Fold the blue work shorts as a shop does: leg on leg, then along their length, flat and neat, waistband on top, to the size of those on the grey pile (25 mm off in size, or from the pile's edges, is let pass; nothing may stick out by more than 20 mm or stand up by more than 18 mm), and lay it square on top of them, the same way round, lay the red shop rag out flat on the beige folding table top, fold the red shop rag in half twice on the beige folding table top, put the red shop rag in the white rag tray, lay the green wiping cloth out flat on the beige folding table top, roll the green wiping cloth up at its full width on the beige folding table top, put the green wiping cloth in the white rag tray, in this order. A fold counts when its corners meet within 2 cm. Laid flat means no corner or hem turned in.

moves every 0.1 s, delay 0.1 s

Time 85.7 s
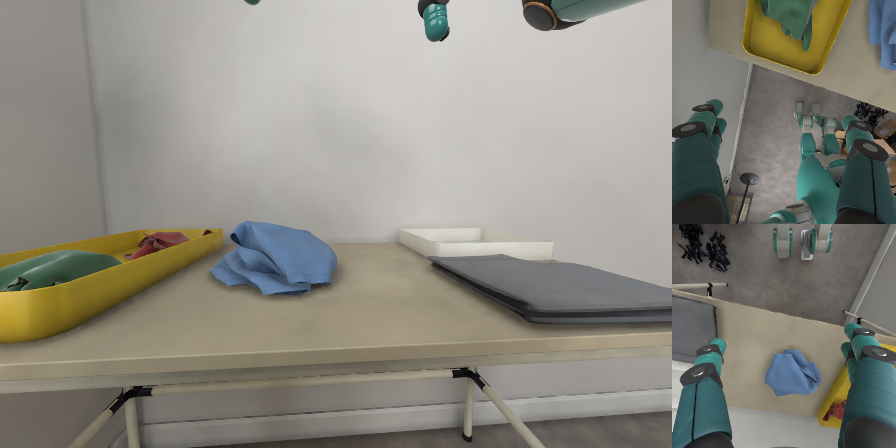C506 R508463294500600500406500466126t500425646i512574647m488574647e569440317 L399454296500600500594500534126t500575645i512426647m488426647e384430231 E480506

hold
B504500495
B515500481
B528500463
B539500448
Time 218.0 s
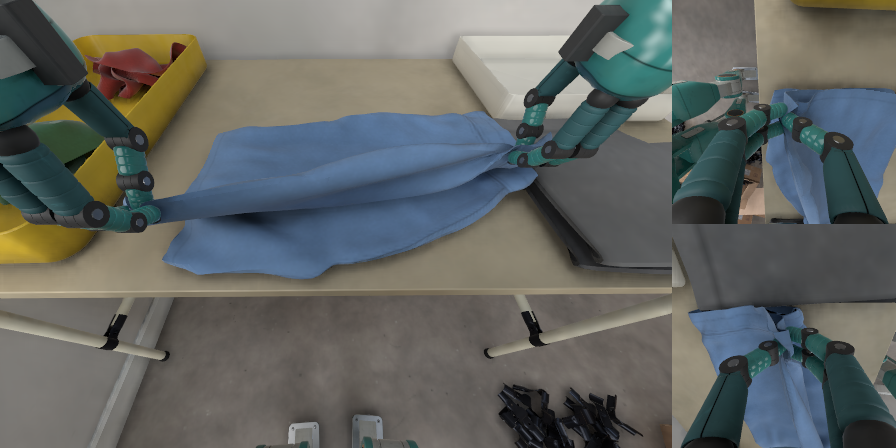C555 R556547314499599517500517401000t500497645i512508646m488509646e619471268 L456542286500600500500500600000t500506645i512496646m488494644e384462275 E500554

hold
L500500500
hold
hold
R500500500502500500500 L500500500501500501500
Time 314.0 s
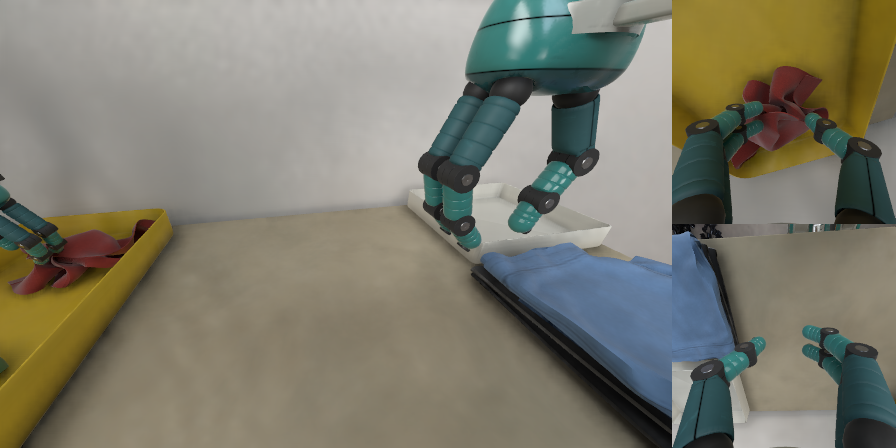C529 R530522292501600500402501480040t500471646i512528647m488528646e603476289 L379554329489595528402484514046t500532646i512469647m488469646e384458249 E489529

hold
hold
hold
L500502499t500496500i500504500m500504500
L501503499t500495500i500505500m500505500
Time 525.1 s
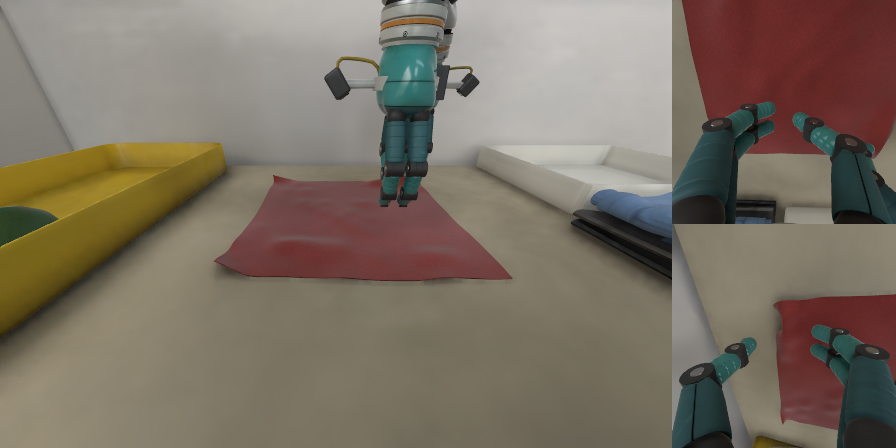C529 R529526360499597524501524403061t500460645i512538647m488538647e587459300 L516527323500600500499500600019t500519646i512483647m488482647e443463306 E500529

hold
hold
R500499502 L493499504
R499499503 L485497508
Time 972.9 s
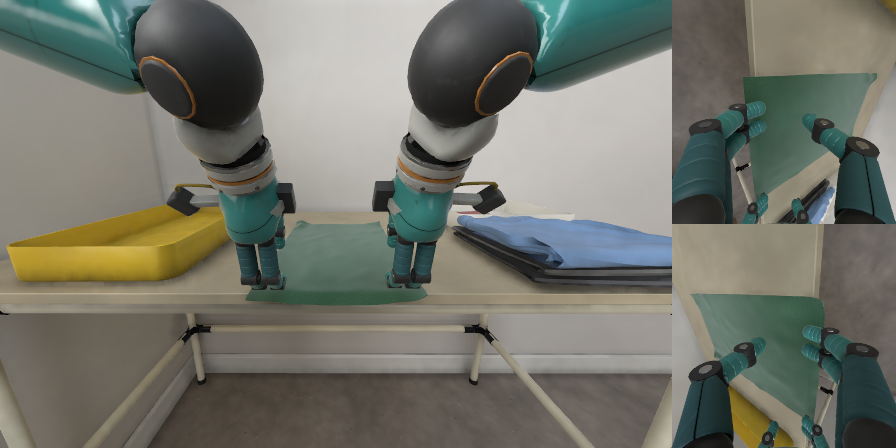C514 R524535329500581559499559419040t500471645i512529647m488528646e594462297 L481535329500581559500441581040t500529645i512472647m488472646e411462298 E500514

R500501508 L500502508
R499502508 L500502508
R499503507 L501503507
R500504507 L501503507
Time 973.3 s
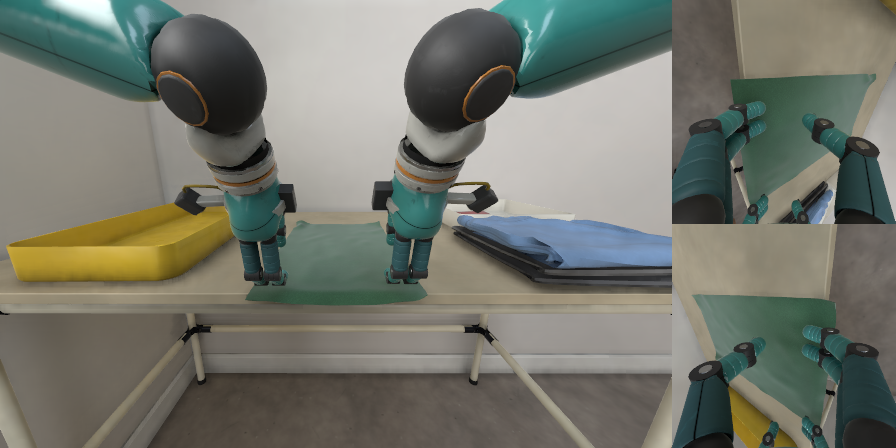C514 R524535333500581559499559419040t500471645i512529647m488528646e594463297 L481536333500581559500441581040t500529645i512472647m488472646e411462298 E500514

R501503505 L501503506
R501502504 L500502504
hold
hold
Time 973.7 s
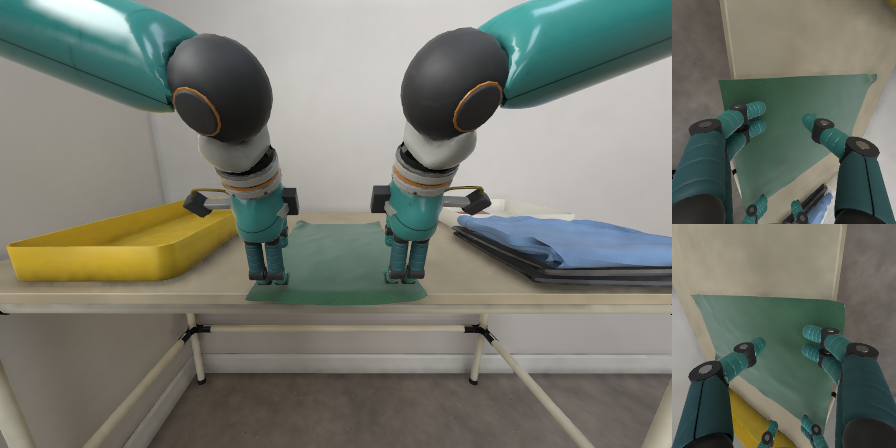C514 R525537335500581559499559419040t500471645i512529647m488528646e594463297 L481537335500581559500441581040t500529645i512472647m488472646e411463298 E500514

L500500500
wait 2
R500501500 L500501500
R500502500 L500502500
R500503500 L500503499
R500504499 L500503499
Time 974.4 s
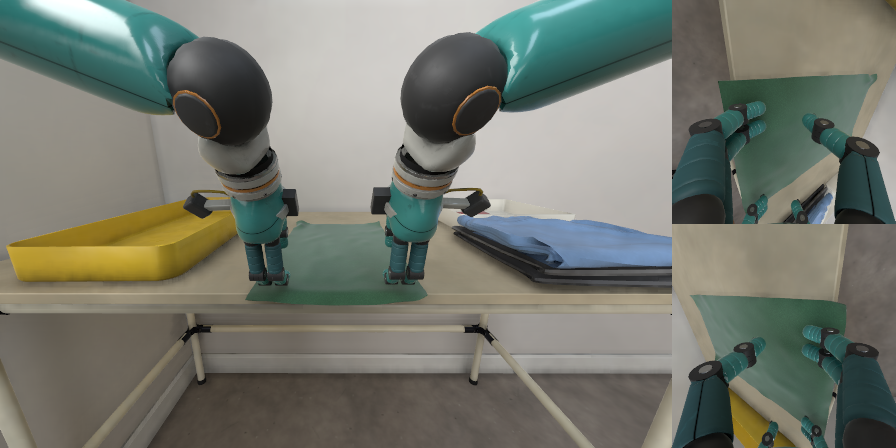C514 R525537335500581559499559419040t500471645i512529647m488528646e594464297 L481538335500581559500441581040t500529645i512472647m488472646e411464298 E500514

R500504499 L500504499
R500504499 L500504499
R500505499 L500504499
R500505499 L500504499
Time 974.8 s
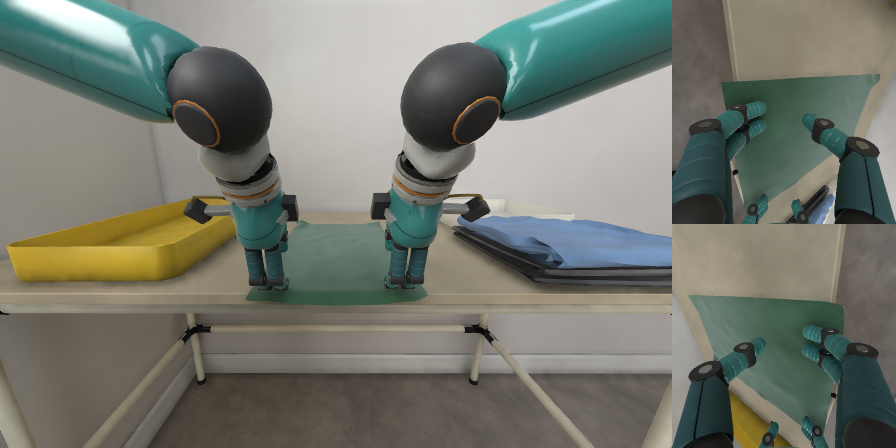C514 R525539335500581559499559419040t500471645i512529647m488528646e594465297 L481539335500581559500441581040t500529645i512472647m488472646e411465298 E500514

R499504500 L500504499
R499503500 L500503499
R500502498 L500502498
R500501497 L500501497
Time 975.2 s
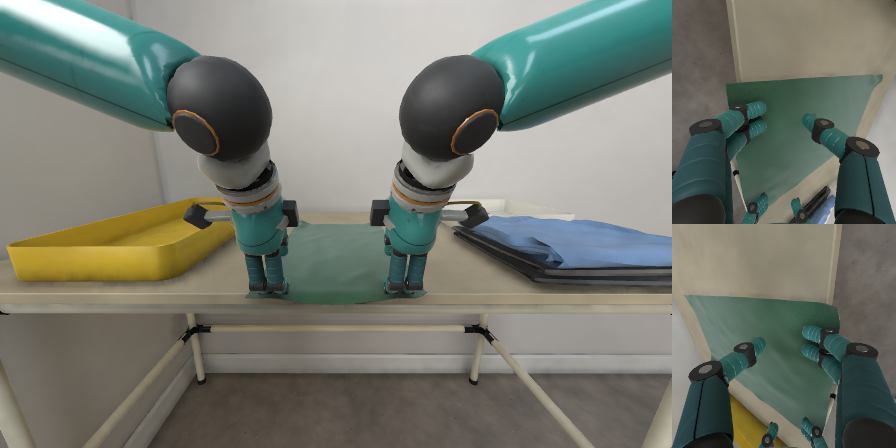C514 R525541335500581559499559419040t500471645i512528647m488528646e593466298 L481541335500581559500441581040t500529645i512473646m488473646e411466298 E500514

R500500497i500501500 L500501497
L499501498
Li500498501m500498501
R500500500i500502500 L500501500i500497501m500497501
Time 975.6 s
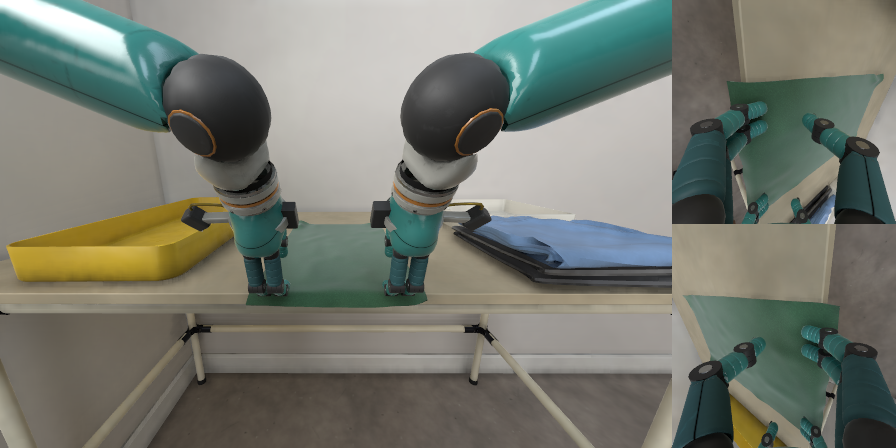C514 R524541333500581559499559419039t500471645i512527647m488527646e593466298 L481541333500581559500441581039t500529645i512474646m488474646e411466298 E500514

L500501500
hold
Li500496500m500496500
Ri500502500
Li500496501m500496501
R500498500 L500499500i500496501m500496501
R500496500 L500497500i500496501m500496501
R500494499i500501500 L500496499i500496501m500496501
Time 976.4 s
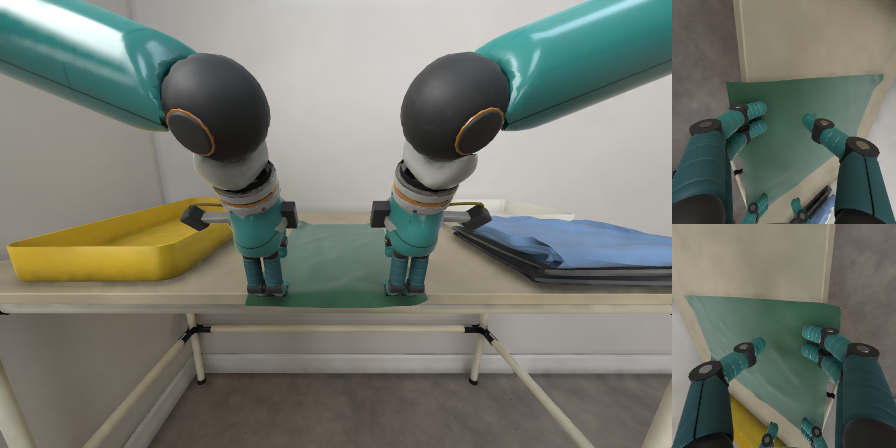C514 R524541333500581559499559419040t500471645i512528646m488527646e594466298 L481541333500581559500441581040t500529645i512472646m488472646e411466298 E500514

R500494497i500499500 L500494498i500498500
R500496495 L500495496i500501500m500501500
R500498493 L500497493i500503499m500503499
R500500491 L500499492
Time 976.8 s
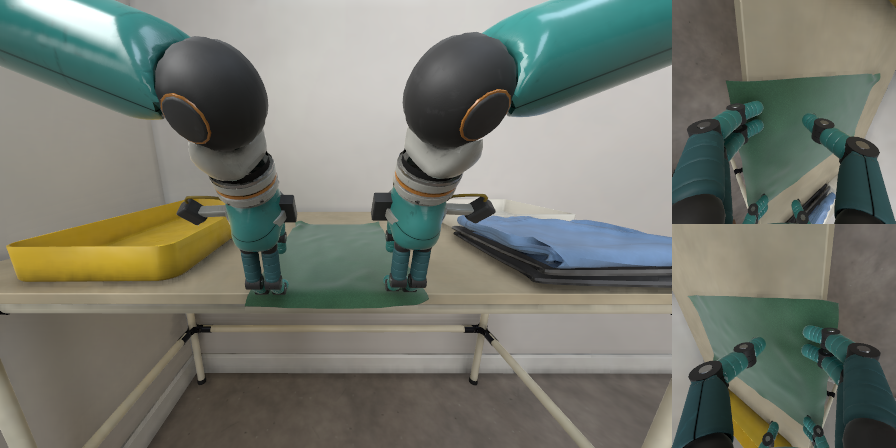C514 R525538332500581559499559419040t500471645i512529646m488528646e594465297 L481539332500581559500441581043t500529645i512469647m488469647e411465298 E500514

R501500491 L500500491
R501500491 L500500491
R500500491e499497501 L500500491
R499501491 L500501491e502499501
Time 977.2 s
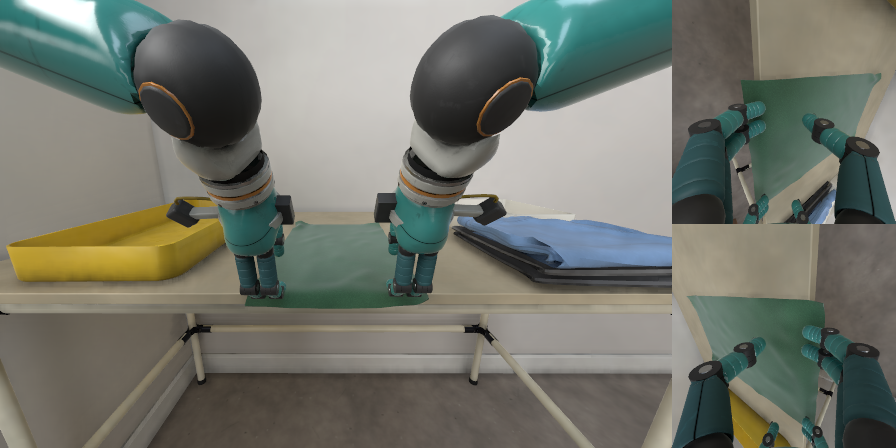C514 R525538328500581559499559419040t500471645i512528646m488528646e594465297 L481538328500581559500441581041t500529645i512472646m488472646e411465298 E500514

R500502491 L500502491
R500502491 L501503492
R500505491 L500506492
R499507493 L500506493
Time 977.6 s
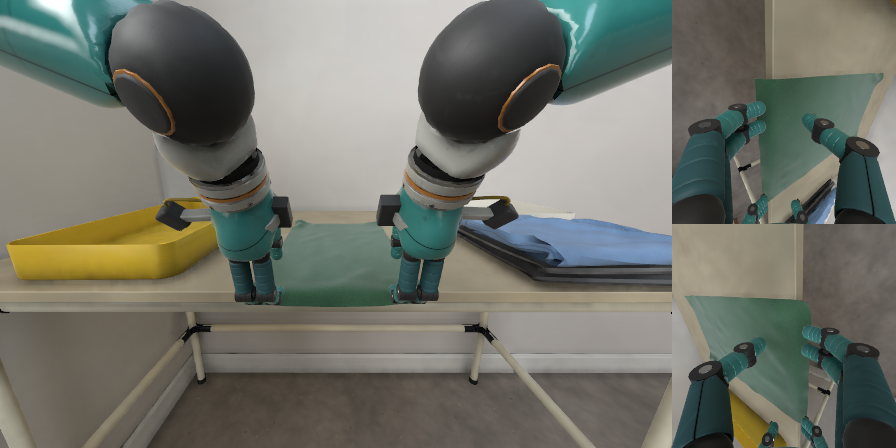C514 R525538324500581559499559419040t500471645i512528646m488528646e593464298 L481539324500581559500441581041t500529645i512472646m488472646e412464299 E500514

R499508495 L500507495
R500508498 L500507498
R501508500 L500507499
R500508500 L500508500
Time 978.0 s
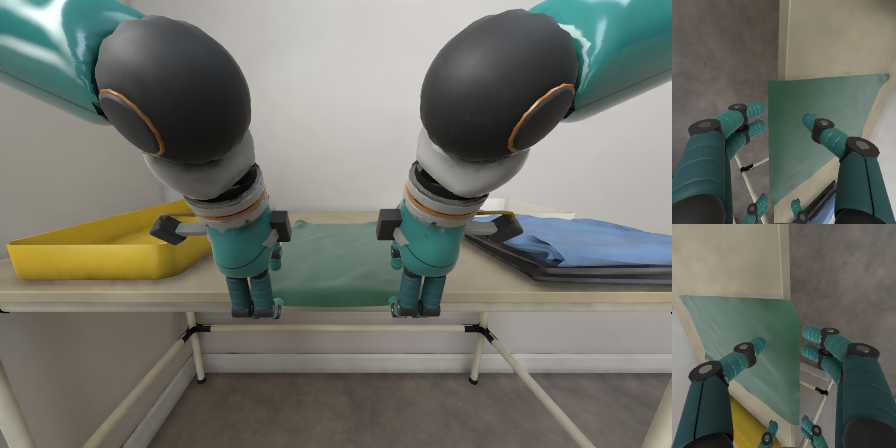C514 R524541322500581559499559419040t500471645i512528646m488528646e593467298 L481542322500581559500441581041t500529645i512472646m488472646e412467299 E500514

R499509500 L499509501
R499508501 L499509501
R500507503 L500508502
R500506506 L500506506
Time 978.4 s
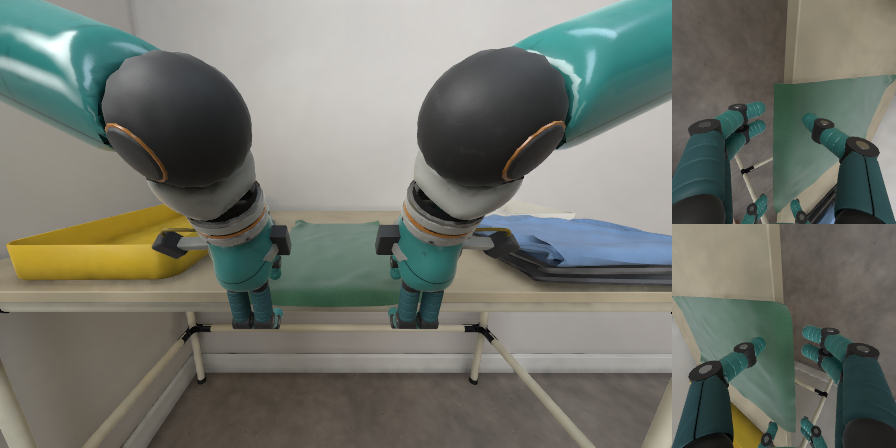C514 R524545322500581559499559419040t500471645i512528646m488528646e592469299 L481545322500581559500441581041t500529645i512472646m488472646e412469299 E500514

R500505508 L500505508
R500502509 L500503509
R501500509 L500501509
R501499508 L500499508
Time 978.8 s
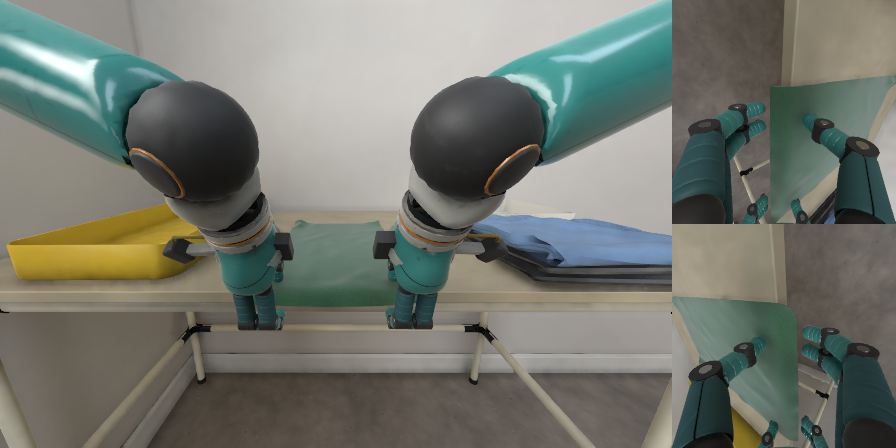C514 R524547325500581559499559419040t500471645i512528646m488528646e592470299 L481548326500581559500441581041t500529645i512472646m488472646e413470299 E500514

R500499507 L500498507
R500496505 L500495505
R500492503 L501492502
R500491501 L501490501
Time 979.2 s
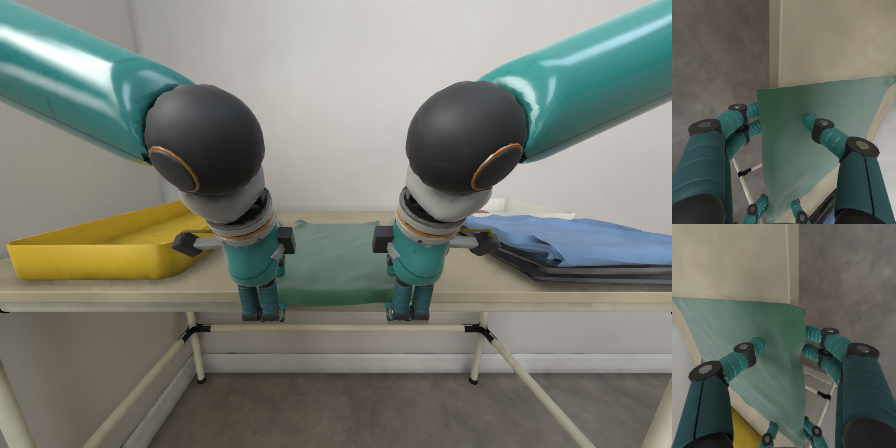C514 R525546328500581559499559419040t500471645i512528646m488528646e592469298 L481546329500581559500441581041t500529645i512472646m488472646e412469299 E500514

R500491500 L500491501
R500492500 L500491500
R500493500 L500492500
R501494501 L500494501
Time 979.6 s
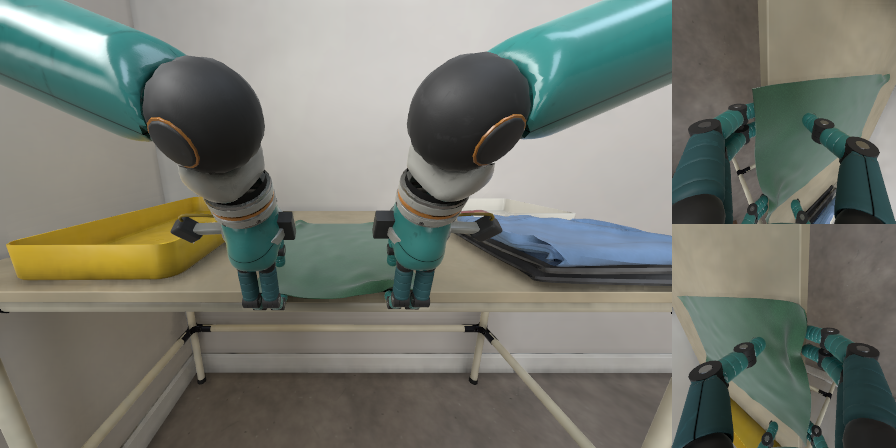C514 R524542329500581559499559419040t500471645i512528646m488528646e593467298 L481542329500581559500441581041t500529645i512472646m488472646e412467299 E500514

R500495501 L500496501
hold
R500499500
hold
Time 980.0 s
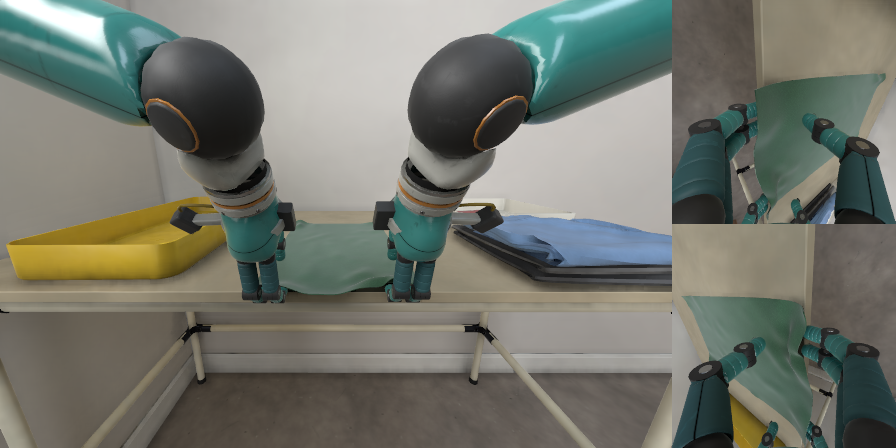C514 R524540329500581559499559419040t500471645i512528646m488528646e593466298 L481540329500581559500441581041t500529645i512472646m488472646e411466299 E500514

hold
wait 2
R500502498502500500500t500504500i500496500m500495500 L500501498502500500500t500496500i500504500m500505500
R500503496503500500500 L500502496503500500500
R499503496504500500500t500504500i500496500 L499503495504500500500t500496500i500504500
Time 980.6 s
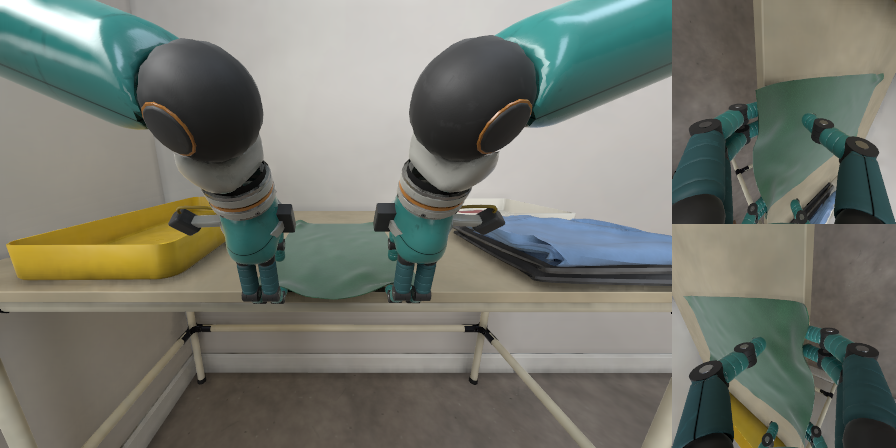C514 R525541328500580561499561420037t500472645i512527646m488526646e593466298 L481541329500580561500439580037t500528645i512473646m488474646e412466299 E500514

R499503496505500500500t500504500i500496500m500495500 L500503495505500500500t500496500i500504500m500504500
R500503496505500500500t500504500i500496500m500496500 L500503495505500500500t500496500i500504500m500504500
R501503496504500500500t500504500i500496500m500496500 L500503496504500500500t500496500i500504500m500504500
Rt500504500i500496500m500496500 Lt500496500i500504500m500504500
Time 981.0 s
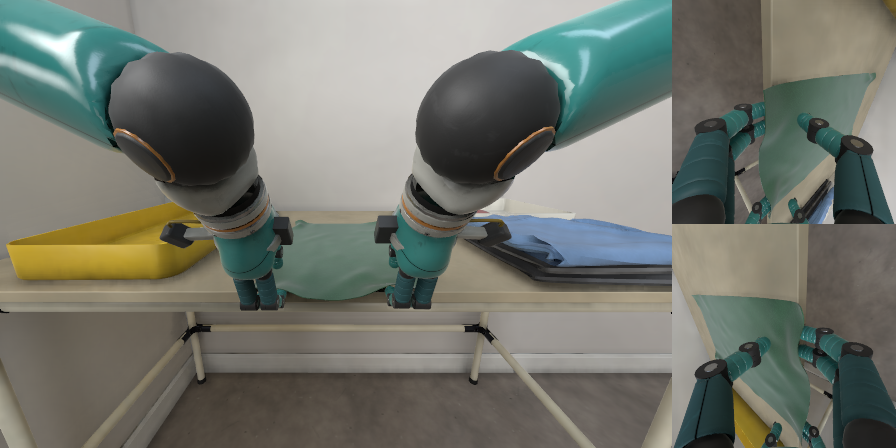C514 R525542327500575566499566425027t500477645i512522646m488520646e592469298 L481542327500575566500434575028t500523645i512478646m488479646e412469299 E500514

R500500500501500500500t500504500i500496500m500496500 L500500499501500500500t500496500i500504500m500504500
Rt500504500i500496500m500496500 Lt500496500i500504500m500504500
R500500500t500504500i500496500m500496500 Lt500496500i500504500m500504500
Rt500504500i500496500m500496500 Lt500496500i500504500m500504500
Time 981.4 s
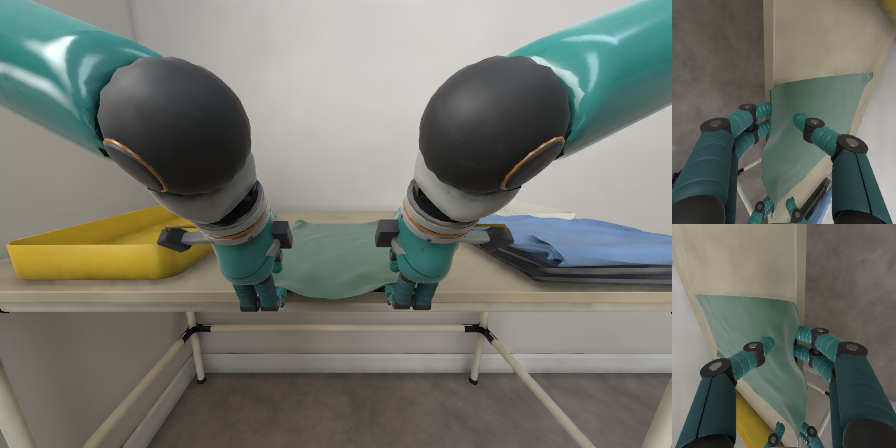C514 R525542327500574567499567426018t500482645i512518646m488516646e592469299 L481542326500574567500433574019t500518645i512482646m488483646e413470299 E500514

Rt500504500i500496500m500496500 Lt500496500i500504500m500504500
Rt500504500i500496500m500495500 Lt500496500i500504500m500504500
Rt500504500i500496500m500495500 Lt500496500i500504500m500504500
Rt500504500i500496500m500495500 Lt500496500i500504500m500505500
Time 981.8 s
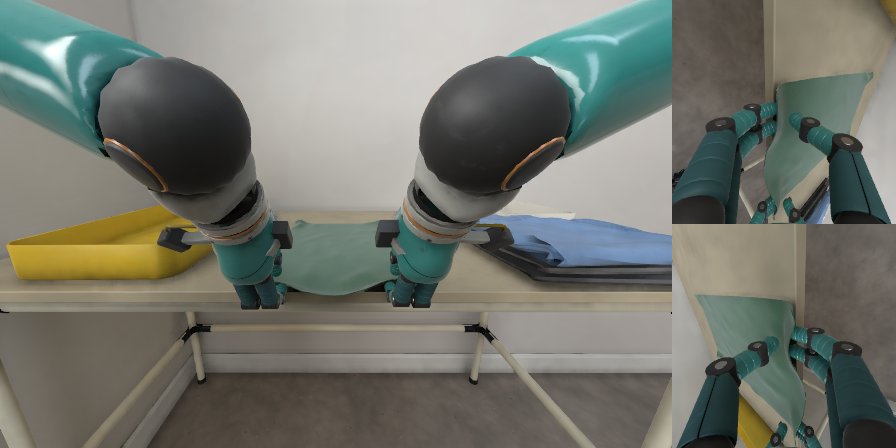C514 R525542326500574567499567426009t500486645i512513646m488511646e592469299 L481542326500574567500433574010t500514645i512487646m488487646e413470299 E500514

Rt500504500i500496500m500495500 Lt500496500i500504500m500505500
Rt500504500i500496500m500495500 Lt500496500i500504500m500505500
Rt500504500i500496500m500495500 Lt500496500i500504500m500505500
Rt500504500i500495500m500495500 Lt500496500i500504500m500505500
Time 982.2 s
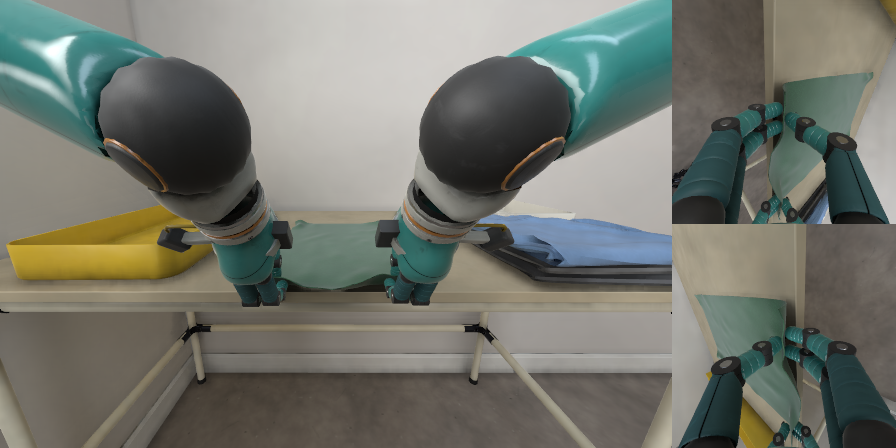C514 R525542327500574567499567426000t500491645i512509646m488506647e592469299 L481542326500574567500433574000t500509645i512491646m488493647e413470299 E500514

Rt500504500i500495500m500495500 Lt500496500i500504500m500505500
Rt500505500i500495500m500495499 Lt500496500i500505500m500505500
Rt500506500i500494500m500495499 Lt500495500i500505500m500506499
Rt500504498i500497499 Lt500496500i500506500
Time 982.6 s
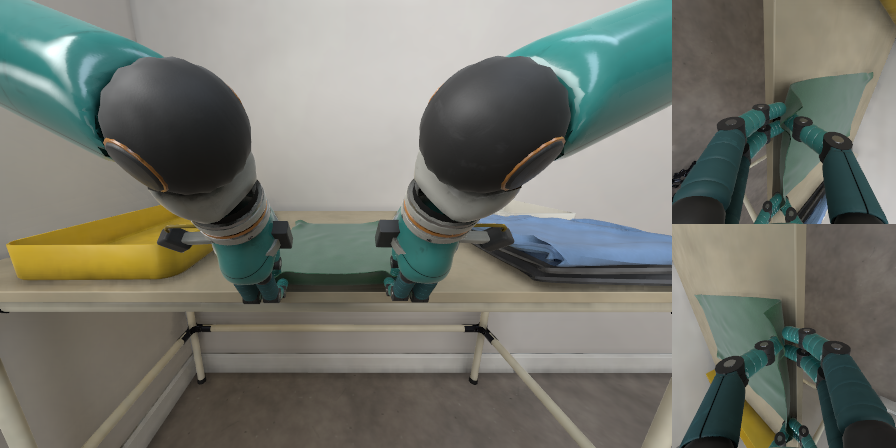C514 R525542327500574567499567426000t500492647i512506648m488505648e592469299 L481542326500574567500433574000t500507647i512495647m488495648e413470299 E500514

Rt500508496i500494497m500491496 Lt500495498i500503499
Rt500512494i500491495m500489495 Lt500491496i500507497m500509497
Rt500513494i500490496m500488495 Lt500487494i500509495m500512495
Rm500489495
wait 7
R500500500497500500500 L500500501497500500500
R500500500494500500500 L501500501494500500500
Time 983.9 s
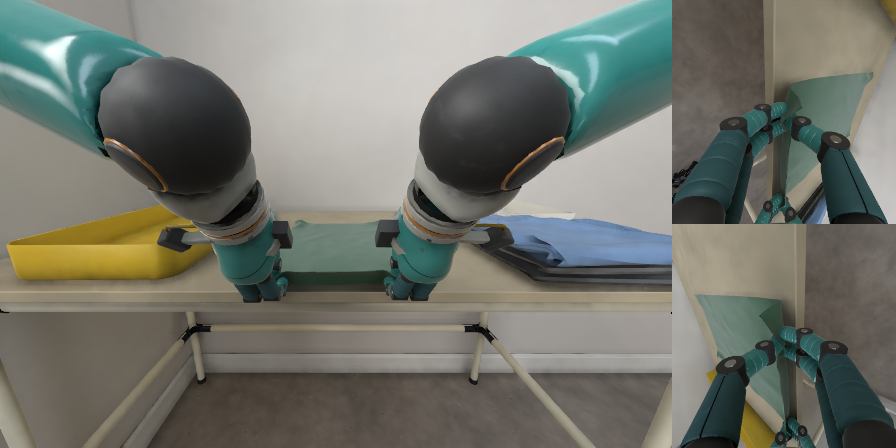C514 R525542327500574567499567426000t500492647i512504647m488504648e592469299 L481542326500574567500433574000t500506647i512496647m488497648e413470299 E500514

R500499501492500500500 L500499501492500500500
R500499501490500500500 L500499501490500500500
R500499502488500500500 L500499502488500500500
R501499502486500500500e503487498 L499500503486500500500
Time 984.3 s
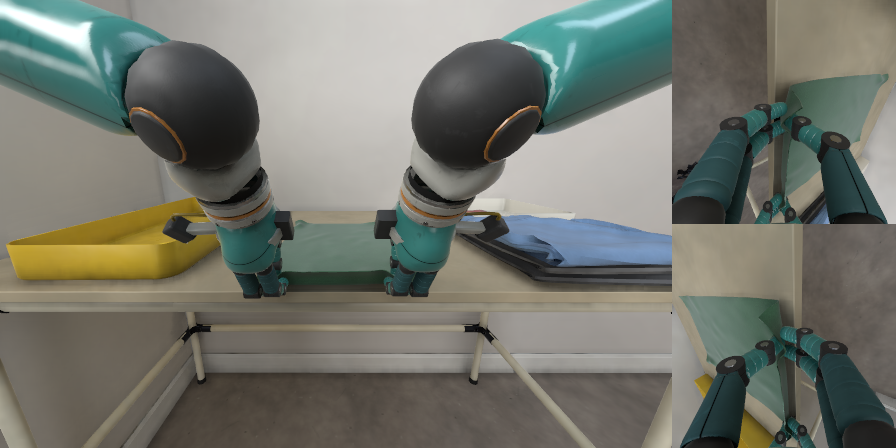C514 R525542327500582558499558418000t500492647i512504647m488504648e593467298 L481542326500582558500442582000t500506647i512496647m488497648e412467299 E500514

R500499503486500500500 L500500503486500500500e499489499
R500499503487500500500 L500500502487500500500
R500499503487500500500 L499499503487500500500
R500500503486500500500 L499500503486500500500
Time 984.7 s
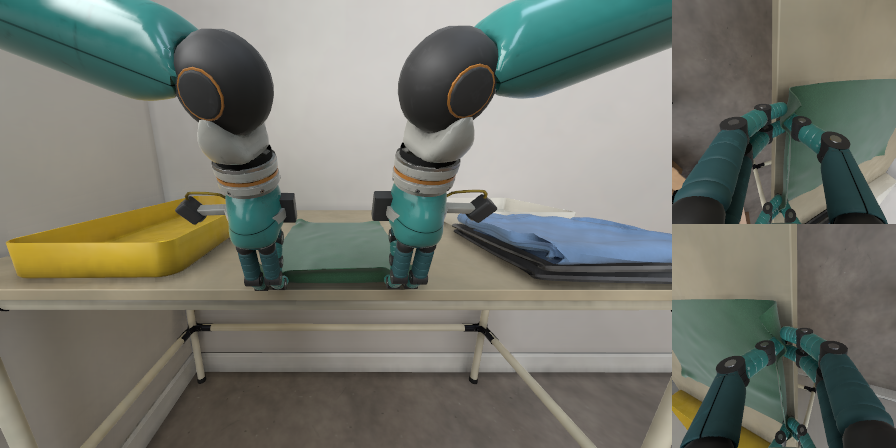C514 R525541327500592540499540408000t500493647i512504647m488504648e594462297 L481541327500592540500460592000t500506647i512496647m488497648e411462298 E500514

R500500503486500501500 L500500504486500500500
R500500503487500501500 L501500503487500500500
R501500503487500500500 L500500503487500500500
R501500503486500500500 L499501504486500500500
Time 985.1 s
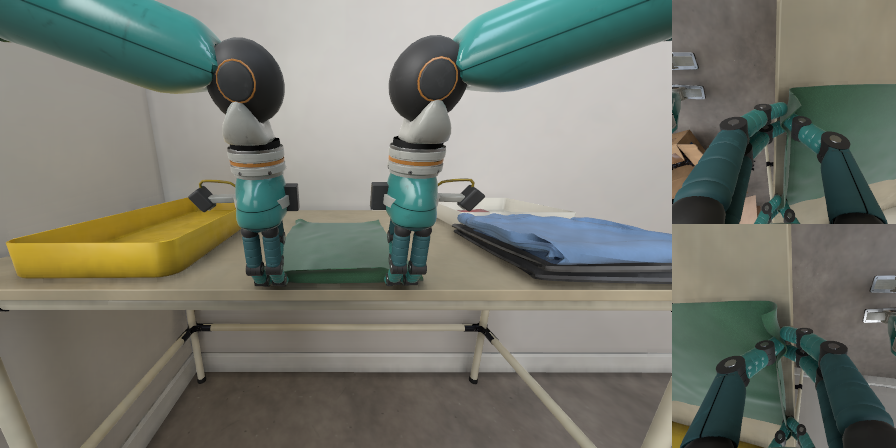C514 R525541328499598520499520402000t500493647i512504647m488504648e594461298 L481541328500598520500480598000t500506647i512496647m488497648e412461299 E500514

R500501503486500500500 L499501504486500500500
R500501504487500500500 L500502503487500500500
R501501504487500500500e489504504 L500502503487500500500
R500501504487500500500 L500502504487500500500
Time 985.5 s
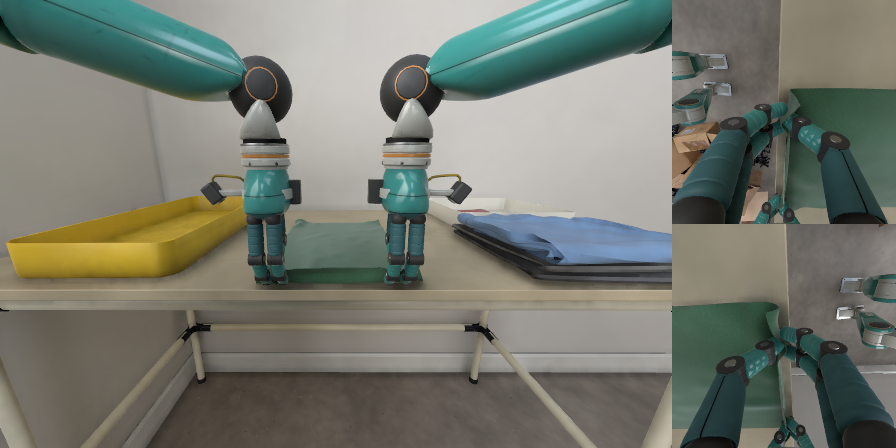C514 R525541329499600499499499400000t500493647i512504647m488504648e590464299 L481541329500600499500501600000t500506647i512496647m488497648e415464300 E500514

R500501504488500500500 L499502504487500500500
R500502502488500500500 L499502503488500501500
R500500503491500500500 L500501503491500501500
R501501502494500500500 L500502502494500500500
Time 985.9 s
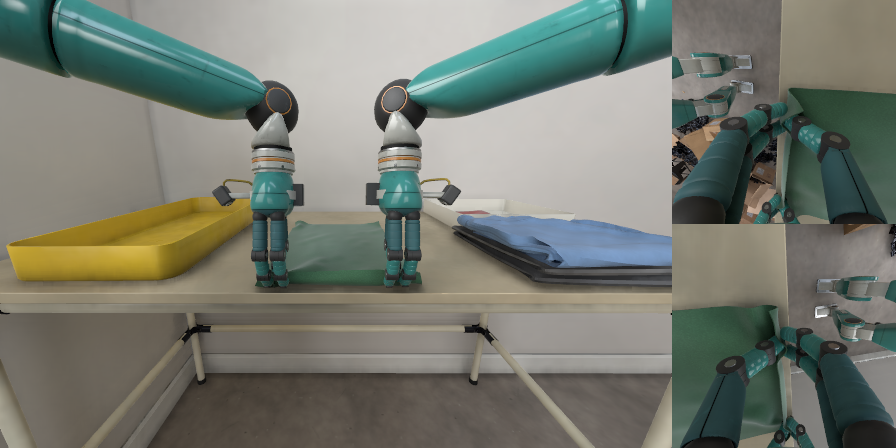C514 R525543330499598480499480402000t500493647i512504647m488504648e585468301 L481543330500598480501520598000t500506647i512496647m488497648e420468302 E500514

R501501501497500500500 L500501501497500500500
hold
hold
R500499500 L499500500
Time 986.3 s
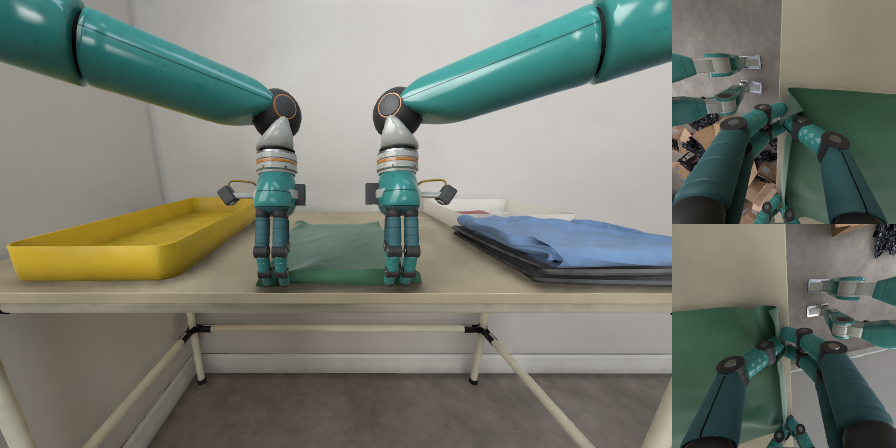C514 R525543330499597475499475403000t500493647i512504647m488504648e584469301 L481543331500597474501526597000t500506647i512496647m488497648e422469302 E500514

L499499500
R500498500 L500498500
R499497500 L500498500
hold
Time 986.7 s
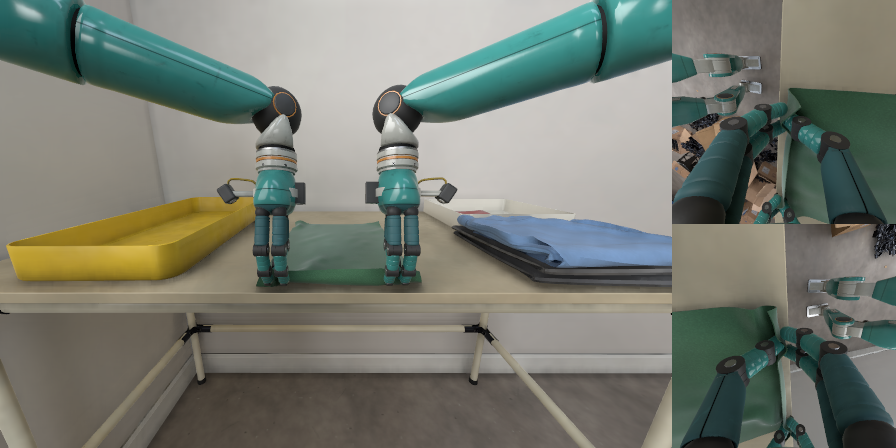C514 R525542330499597475499475403000t500493647i512504647m488504648e584469301 L481542330500597474501526597000t500506647i512496647m488497648e422469302 E500514

hold
R500500500
hold
Ri500492497 Lm500509495
R500499500502500499500t500504497i500500498m500498497 L500500500502500500500t500496496i500501498m500501497
R500499501505500500500t500490499i500514500m500513499 L500499501505500500500t500511499i500487500m500486499
R500499502508500500500t500480499i500523500m500519499 L500498502509500500500t500522499i500479499m500477499
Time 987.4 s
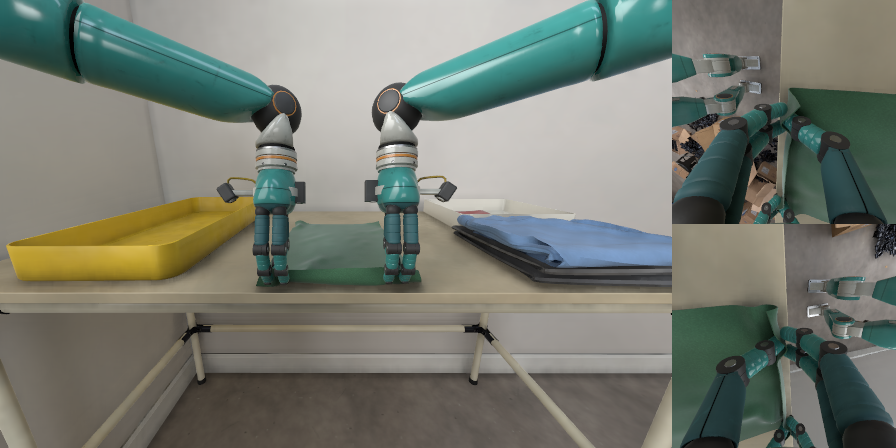C514 R525541330499597476499476403000t500492646i512504647m488504648e584468301 L481542331500597475501525597000t500506646i512495647m488496647e422469302 E500514

R500498503511500500500t500477500i500524500m500523500 L501498503511500500500t500524500i500476500m500476500
R500498502512500500500t500485500i500515500 L501498502512500500500t500515500i500484500m500484500e492488497
R500499502513500500500t500494500m500509500e509489496 L500498502513500500500i500492500
R500498501513500500500 L500497501513500500500i500498500m500498500
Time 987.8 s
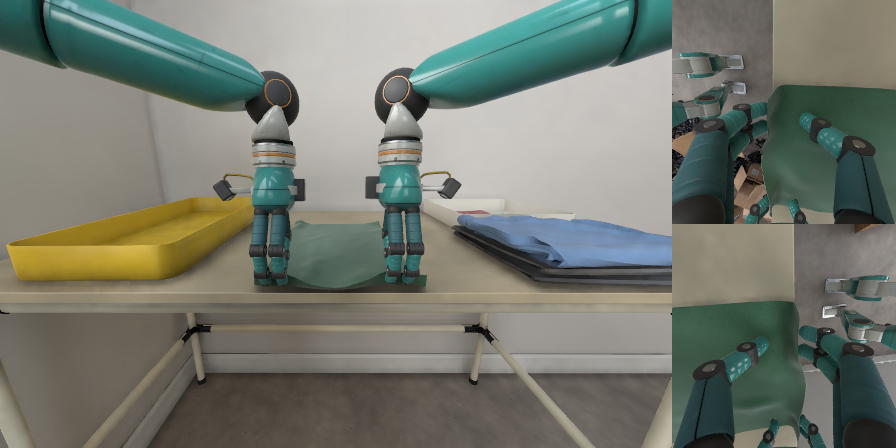C514 R525541332499600491499491400036t500472646i512526647m488525647e588465300 L481541332500600491501509600037t500528646i512474646m488474647e418465301 E500514

R499496500514500500500 L500496501513500500500
R500499498513500500500 L500499499513500500500
R501497499513500500500 L500497499514500500500
R501497498513500500500 L500497498514500500500
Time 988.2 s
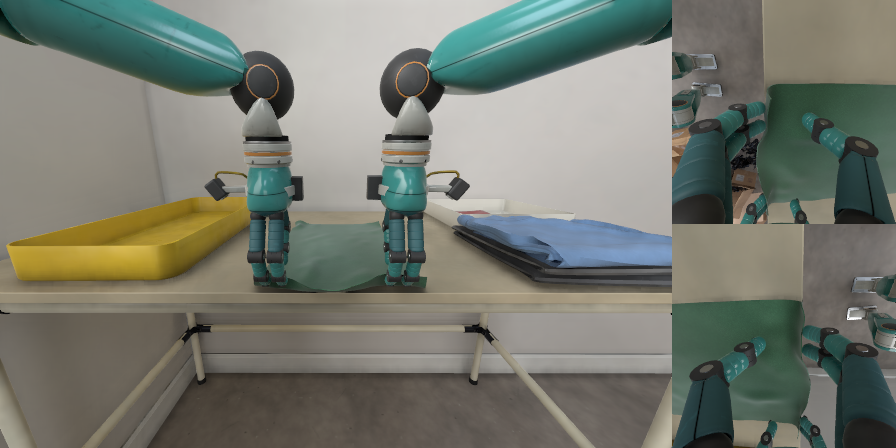C514 R525540332499599511499511401040t500471646i512528647m488528647e591461298 L481540333500599511501489599040t500529646i512472646m488472647e414461299 E500514

R500498498513500500500 L500497498513500500500
R499498498514500500500 L500498498513500500500
R500497497513500500500 L500498497513500500500
R500497496512500500500e500496499 L500498497512500500500
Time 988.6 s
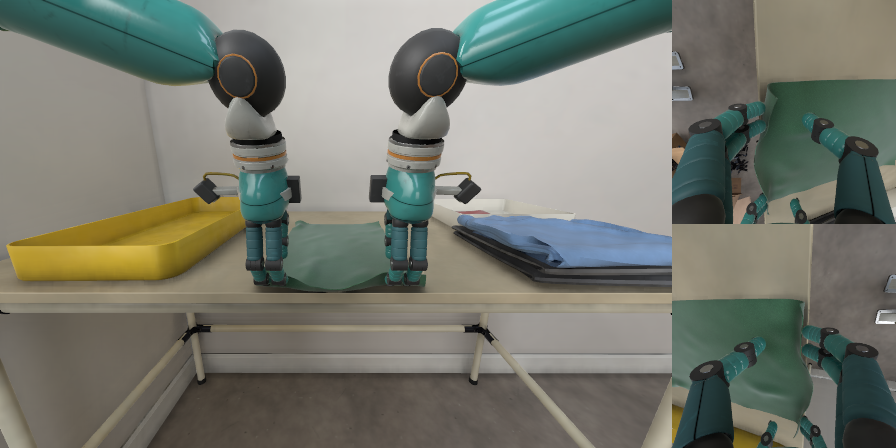C514 R525538332499595532499532405040t500471646i512528647m488528647e594460297 L481539332500595532501468595040t500529646i512472646m488472647e412459298 E500514

R500498497511500500500 L500498497511500500500
R499499497509500500500 L500498496509500500500
R500499498507500499500 L499499497507500500500
R500499499
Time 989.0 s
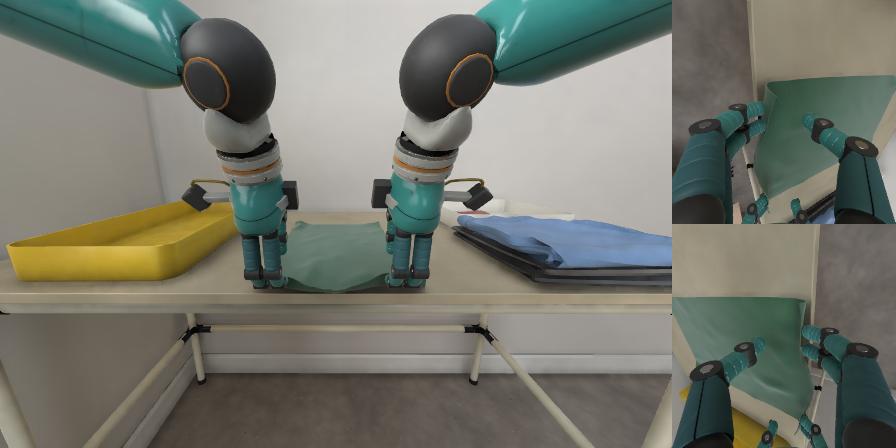C514 R525538331499588547499547412040t500471646i512528647m488528647e594459297 L481538331500588547501453588040t500529646i512472646m488472647e411460298 E500514

R500500499501500500500 L500500500
hold
hold
hold
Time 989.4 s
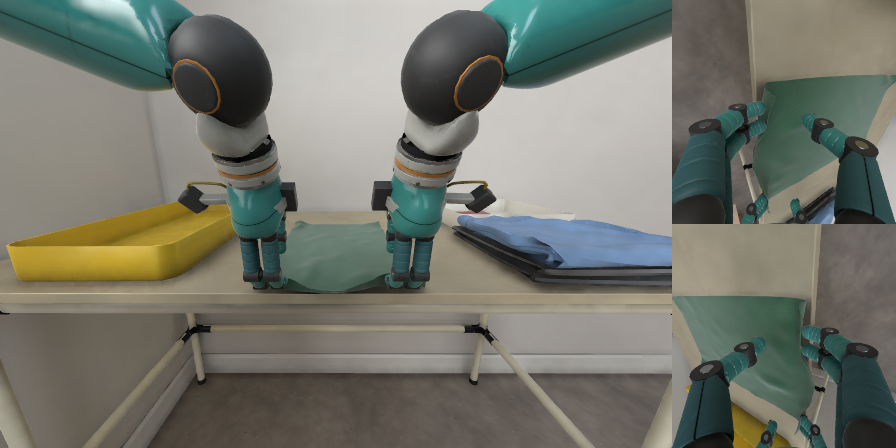C514 R524537330500586550499550414040t500471646i512528647m488528647e594460297 L481538331500587550500450587040t500529646i512472646m488472647e411460298 E500514

hold
R500500502 L500500501
R500500503 L500500502
R500500503 L500500503
R500500504 L500500505
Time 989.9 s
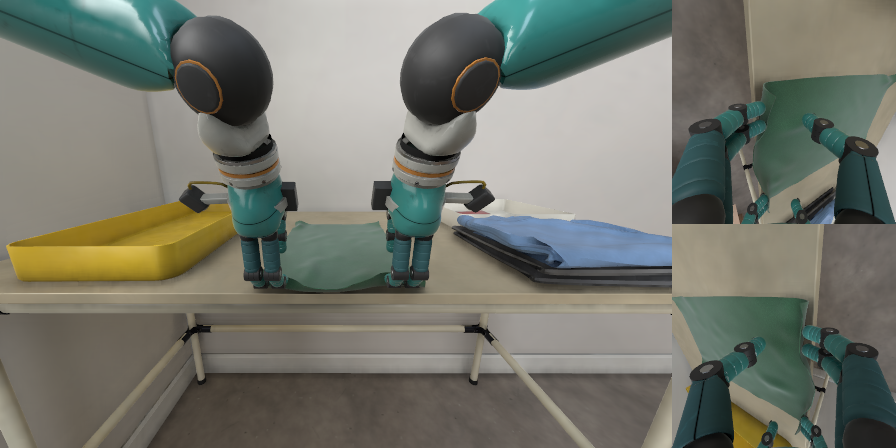C514 R525537331500587550499550413040t500471646i512528647m488528647e594460297 L481537332500587550501450587040t500529646i512472646m488472647e411460298 E500514

R500499506 L500500506
R500500506499500500500 L499500506499500500500
R501501506498500500500 L499501505498500500500
R501502506498500500500 L499501506498500500500
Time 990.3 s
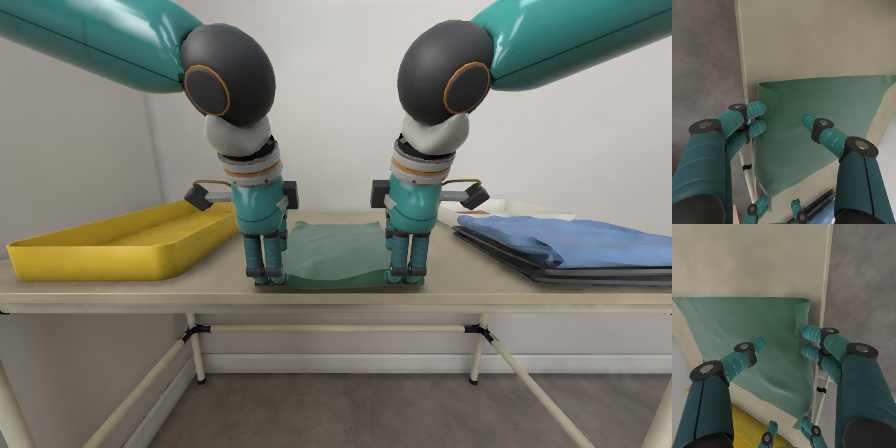C514 R525537334500587549499549413040t500471646i512528647m488528647e594460297 L481538334500587549501451587040t500529646i512472646m488472647e411460298 E500514

R502502506498500500500 L499502506498500500500
R501502505498500500500 L499503505498500500500
R501502506498500500500 L499503505498500500500
R501503505498500500500 L499503506498500500500
